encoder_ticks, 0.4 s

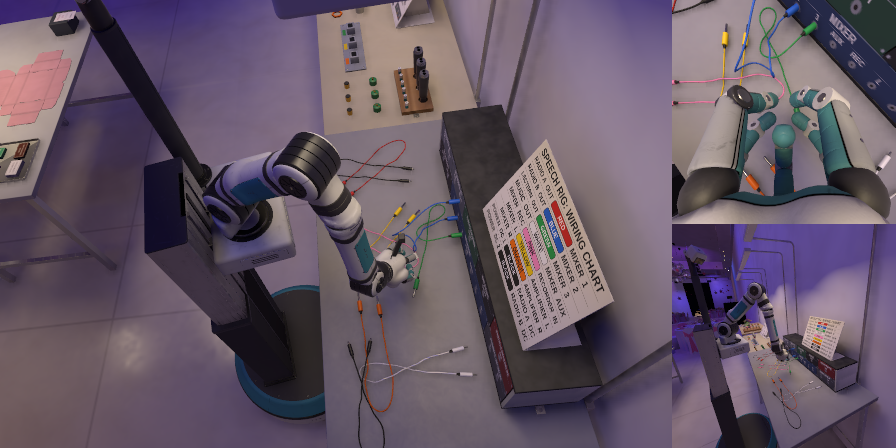R joints 43 41 131 -91 -42 155, 450 -129 1000, 51 44 -74, -7 -84 -55, 26, tips 0 -25 147, 24 -8 147, 11 15 147, 12 -17 93, -17 -6 146. Torso joints 876. Base. Camera 263 -729 2225, 2 54 -84, 96 -23 -13
2533,2519,3541,1009,1567,3808,26,0,-25,147,24,-8,147,11,15,147,12,-17,93,-17,-6,146,876,0,0,2048

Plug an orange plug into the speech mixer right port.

2654,2582,3374,571,1464,3895,27,0,-25,147,24,-8,148,11,15,147,12,-17,93,-17,-6,146,876,0,0,2048
